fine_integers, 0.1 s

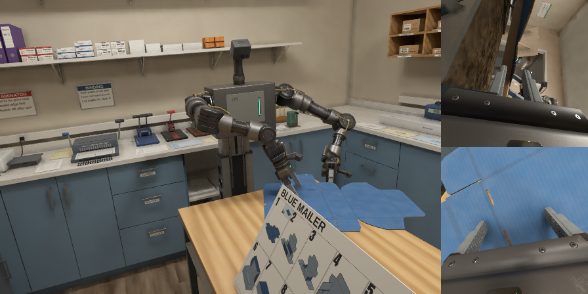R 577 38 18, 28 38 -88, 81 -59 0, 110. L 530 243 2, 79 -61 0, 0 0 100, 30. Base. Camera 1622 -594 594, -92 27 -29, 30 95 -8
57722,3766,1803,-25406,-12932,-6390,10971,53039,24270,194,14497,7089,7118,3001,0,0,0

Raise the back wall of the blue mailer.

57600,3863,1216,-25434,-12948,-6278,11000,53578,23976,176,14498,7096,7108,3001,2,1,1
